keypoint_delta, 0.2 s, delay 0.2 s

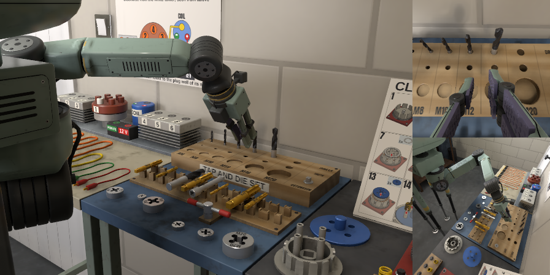R 91 303 983, 37 80 47, 79 0 -61, 22. Base. Camera 416, 0 30 95, 100 -1 0

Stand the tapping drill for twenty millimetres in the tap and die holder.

R475488512457535445457535445 B500500500
